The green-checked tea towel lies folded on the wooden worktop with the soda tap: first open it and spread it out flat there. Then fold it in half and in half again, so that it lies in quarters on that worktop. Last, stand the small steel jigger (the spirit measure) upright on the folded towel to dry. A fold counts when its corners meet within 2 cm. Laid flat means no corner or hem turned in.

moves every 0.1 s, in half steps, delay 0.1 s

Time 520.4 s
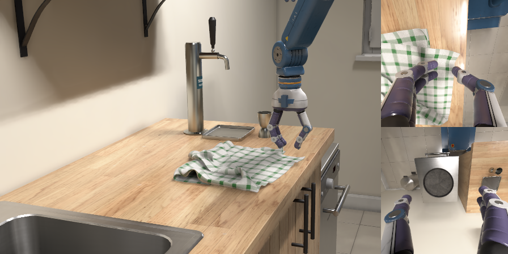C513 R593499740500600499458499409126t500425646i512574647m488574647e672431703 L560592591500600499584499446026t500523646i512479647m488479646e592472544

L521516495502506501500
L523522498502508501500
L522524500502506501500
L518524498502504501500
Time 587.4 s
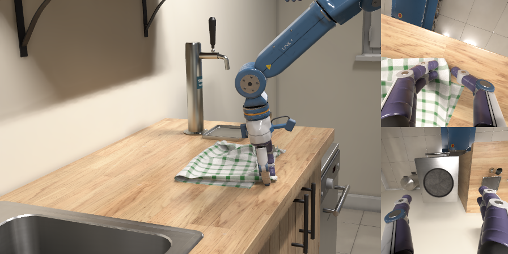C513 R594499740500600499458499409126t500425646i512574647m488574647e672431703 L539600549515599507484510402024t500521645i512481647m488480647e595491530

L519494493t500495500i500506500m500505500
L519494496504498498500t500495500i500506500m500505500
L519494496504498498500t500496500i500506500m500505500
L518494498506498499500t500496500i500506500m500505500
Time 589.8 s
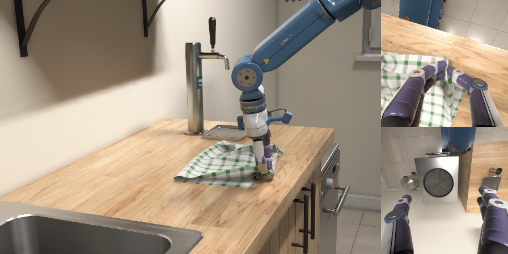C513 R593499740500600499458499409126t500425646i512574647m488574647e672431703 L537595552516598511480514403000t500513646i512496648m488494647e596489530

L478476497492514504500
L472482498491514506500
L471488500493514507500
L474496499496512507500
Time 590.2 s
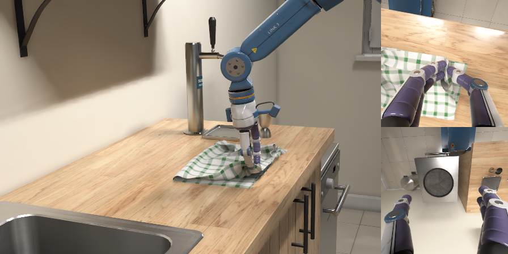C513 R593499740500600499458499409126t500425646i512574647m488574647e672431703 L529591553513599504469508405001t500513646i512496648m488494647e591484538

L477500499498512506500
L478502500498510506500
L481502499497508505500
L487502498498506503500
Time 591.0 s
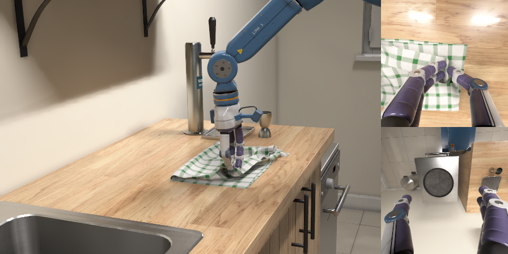C513 R593499740500600499458499409126t500425646i512574647m488574647e672431703 L519594555508600501458504409001t500513646i512496648m488494647e583484549

L514496486
L519502479498500499500
L521504473498502499500
L525506471
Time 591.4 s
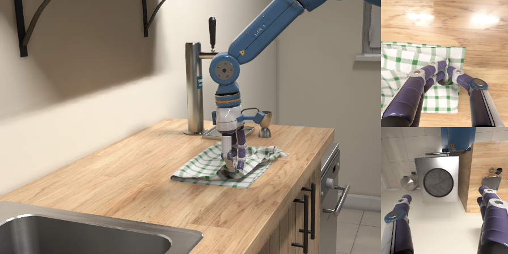C513 R593499740500600499458499409126t500425646i512574647m488574647e672431703 L520595553508600501458504410001t500513646i512496648m488494647e583484548

L525506474500500500500
L526506476
L525504481
L524504485
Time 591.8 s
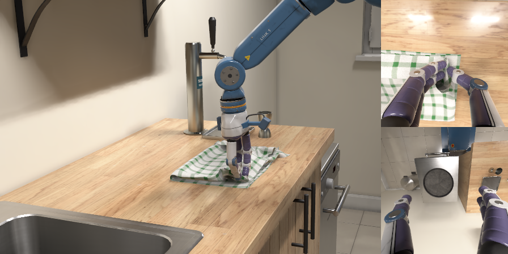C513 R593499740500600499458499409126t500425646i512574647m488574647e672431703 L523597549508600501457504410001t500513646i512496648m488494647e585486544

Li500510495
L516496491
hold
hold
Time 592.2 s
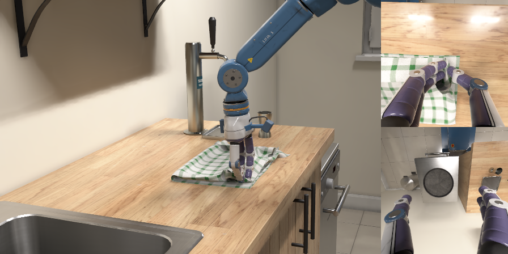C513 R593499740500600499458499409126t500425646i512574647m488574647e672431703 L524598549508600501457504410001t500513646i512496648m488494647e586487543

hold
L512494493
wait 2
L512494489
L511494483
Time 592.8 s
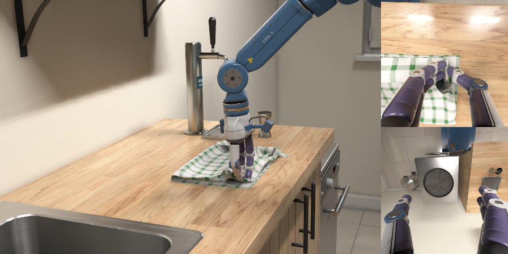C513 R593499740500600499458499409126t500425646i512574647m488574647e672431703 L524598549508600501457504410001t500513646i512496648m488494647e586487543

L511494481
L511496483
L512496486
L512498489
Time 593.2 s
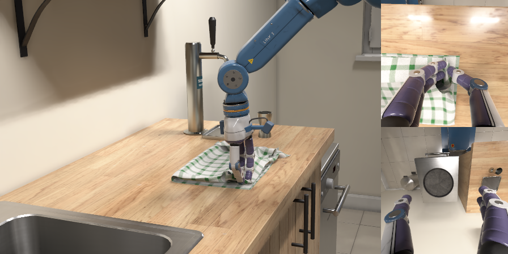C513 R593499740500600499458499409126t500425646i512574647m488574647e672431703 L524599546508600501457504410001t500513646i512496648m488494647e586487542

Lt500487495i500511495m500508496
Lt500486494i500512494m500510496
Lt500484493i500514493m500511495
Lt500482492i500515493m500512495
Li500515492m500512494
Lt500488494i500508495m500506496
Lt500499498i500495498m500494499
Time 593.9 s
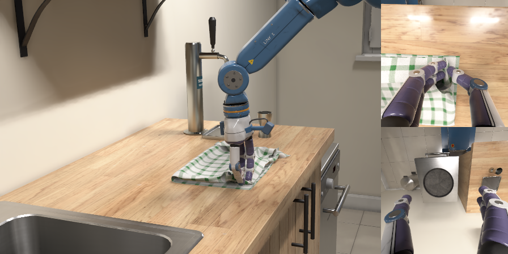C513 R594499740500600499458499409126t500425646i512574647m488574647e672431703 L524599546508600501457504410001t500513646i512496648m488495647e586488542

Lt500507499i500486499m500487500
Lt500509500i500485499m500486501
Lt500509501i500486500m500486501
Lt500504500i500494500m500489500
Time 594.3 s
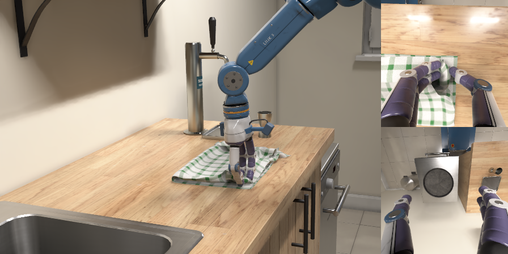C513 R593499740500600499458499409126t500425646i512574647m488574647e672431703 L524599546508600501457504410018t500519645i512483646m488484646e586488542

Lt500501500m500492500
L512492493m500495501
L510492492
L511492491m500499501
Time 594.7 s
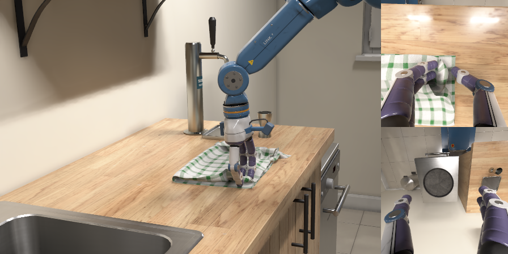C513 R593499740500600499458499409126t500425646i512574647m488574647e672431703 L524599546508600501457504410027t500521645i512479646m488476646e586488542

L509492490m500501500
L511492488m500502500
L511494488m500503500
L509494487m500503500
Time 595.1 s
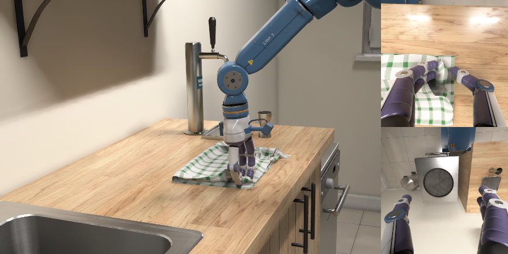C513 R593499740500600499458499409126t500425646i512574647m488574647e672431703 L524599545508600501457504410026t500521645i512480646m488476647e586488542

L509492487m500503500
L509492487m500503500
Lm500503500
L509494490m500502500
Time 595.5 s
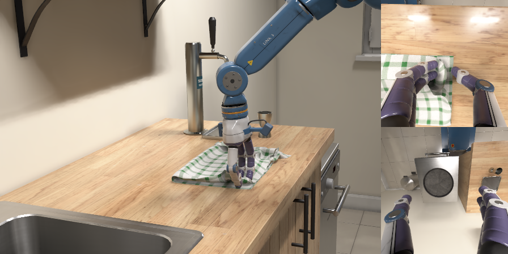C513 R593499740500600499458499409126t500425646i512574647m488574647e672431703 L523599544508600501457504410025t500521645i512480646m488479647e586488542

Lm500501500
hold
hold
L512492489497500501500
L510492485496500502500
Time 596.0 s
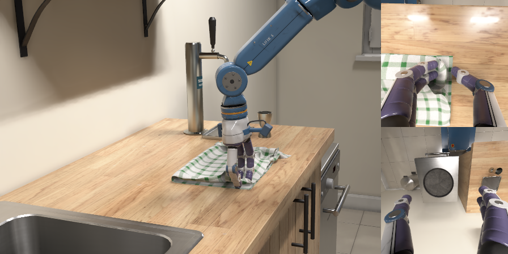C513 R593499740500600499458499409126t500425646i512574647m488574647e672431703 L523599543508600501457504410024t500521645i512480646m488480647e585489543

L507492483494498501500
L508492481494498501500
L508494481493500503500
L508494481493500503500
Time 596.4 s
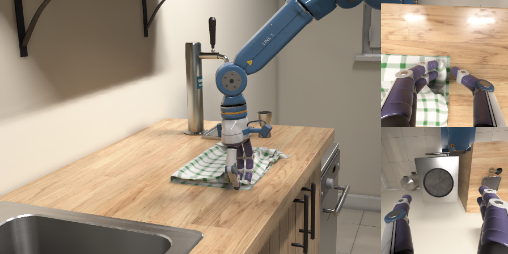C513 R593499740500600499458499409126t500425646i512574647m488574647e672431703 L522599541507600498456501410025t500521645i512480646m488480647e585489542

L508492481494498501500
L508494484494498501500
hold
hold
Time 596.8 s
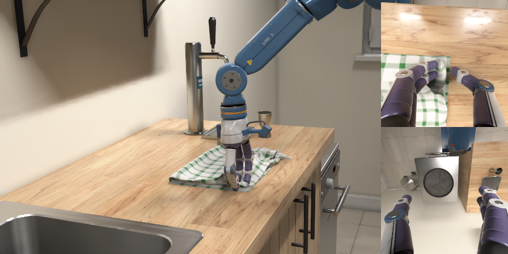C513 R593499740500600499458499409126t500425646i512574647m488574647e672431703 L521599539505600495456497410025t500521645i512480646m488480647e585489542

Lm500501499
L513494492
hold
Lm500501500
L512492493
hold
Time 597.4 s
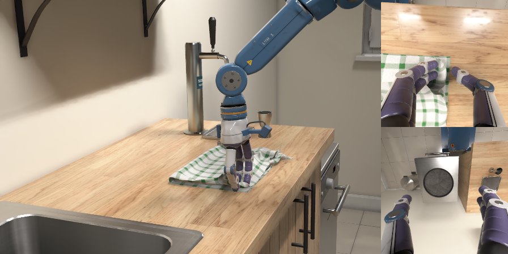C513 R593499740500600499458499409126t500425646i512574647m488574647e672431703 L521599538505600494457497410025t500521645i512480646m488480646e586489542

L511484491m500502500
L509474490
L511466488
L511464488m500500501
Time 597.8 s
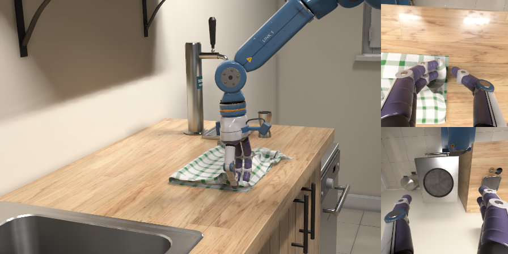C513 R593499740500600499458499409126t500425646i512574647m488574647e672431703 L520597538505600494456497410024t500521645i512480646m488481646e586488541

L513464487m500499500
L512470489m500499500
L514480490
L513488492
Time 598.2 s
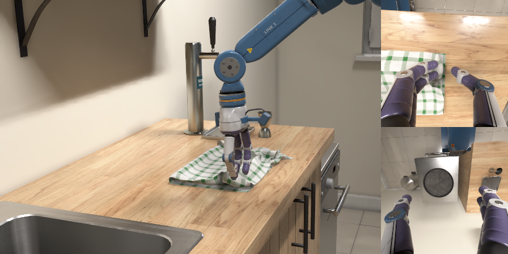C513 R593499740500600499458499409126t500425646i512574647m488574647e672431703 L520591537505600494456497410024t500521645i512480646m488480646e589487539

hold
hold
L518498498501500503500
L522504503500500507500
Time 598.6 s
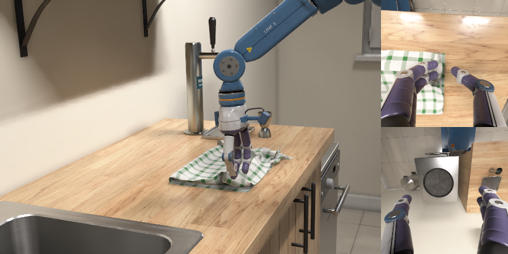C513 R593499740500600499458499409126t500425646i512574647m488574647e672431703 L520591536505600494456497410024t500521645i512480646m488480646e589487539

L524508504502498508500
L523510501502498508500
L518510495501500506500
L514508490
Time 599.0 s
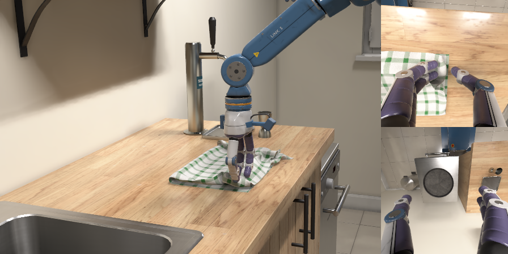C513 R593499740500600499458499409126t500425646i512574647m488574647e672431703 L521595538498600496457495410024t500521645i512480646m488480646e592488535

L512506489
L511502488
L510500485
L510498485
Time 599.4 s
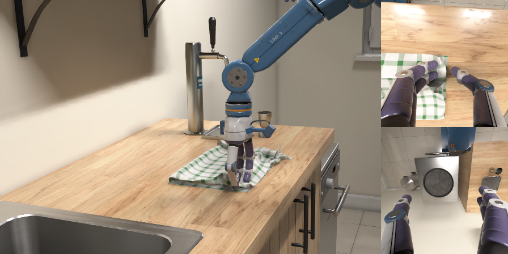C513 R593499740500600499458499409126t500425646i512574647m488574647e672431703 L521598537498600496456495410024t500521645i512480646m488480646e591489536

L510498485
L509498487
L509498490
L511498491
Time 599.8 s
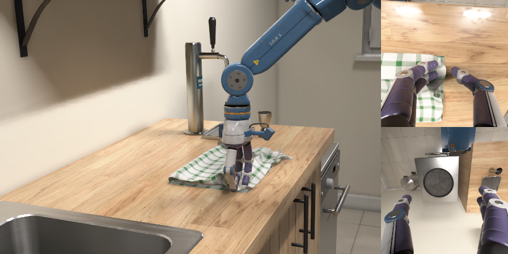C513 R594499740500600499458499409126t500425646i512574647m488574647e672431703 L520599535498600496456496410025t500521645i512480646m488480646e589490537

L513496492i500501500
hold
hold
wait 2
L514484493i500501501m500500501
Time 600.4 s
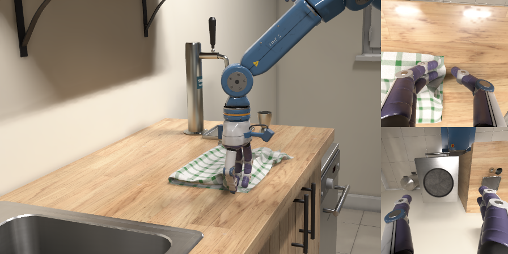C513 R594499740500600499458499409126t500425646i512574647m488574647e672431703 L520599535498600496456496410024t500521645i512480646m488480646e589490538

L514474493
L516466491501506498500
L515464488501516496500
L513468485500530493500i500500499m500500499
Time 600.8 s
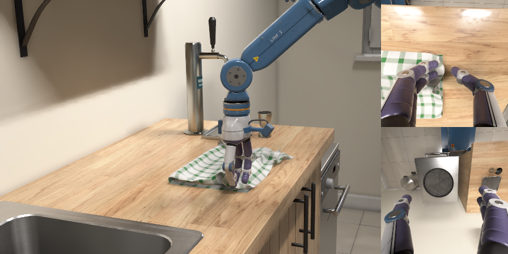C513 R593499740500600499458499409126t500425646i512574647m488574647e672431703 L520595534499600497453496412024t500521645i512480647m488480647e590489536

L511472481501540491500
L511476481502546489500
L511478481501546488500
L511480481499540490500
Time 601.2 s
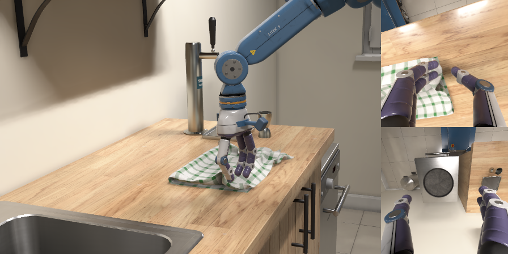C513 R593499740500600499458499409126t500425646i512574647m488574647e672431703 L519591532504600498429501429024t500521645i512480646m488480646e590489537

L511480483500532493500
L512486489501518496500
L514490493499506497500
hold
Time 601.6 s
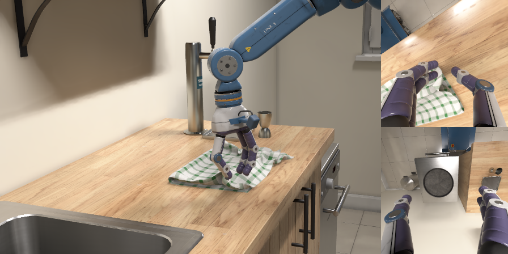C513 R593499740500600499458499409126t500425646i512574647m488574647e672431703 L519590530508600497417505445024t500521645i512480646m488480646e587489540

hold
L521490505499492502500t500506500i500493500m500494500
L526486515497484501500t500508500i500492500m500492500
L532482521497478501500
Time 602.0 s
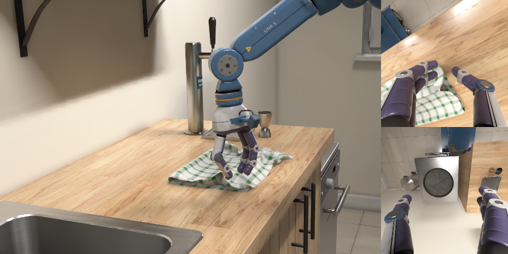C513 R593499740500600499458499409126t500425646i512574647m488574647e672431703 L519589531508600497418505443029t500524646i512478646m488477646e588488539

L534482525498478499500
L533484522498478499500
L529486517498482499500
L523488508498488499500
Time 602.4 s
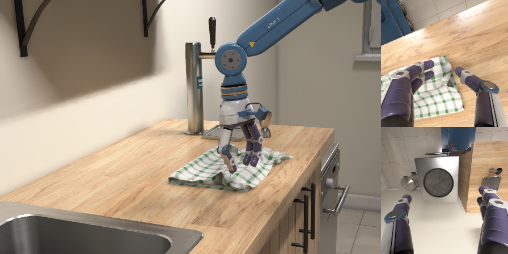C513 R593499740500600499458499409126t500425646i512574647m488574647e672431703 L523587537508600497428503431040t500529645i512473646m488472646e591486536

hold
L516492494
hold
L517492497500498500500
L524488514498488499500
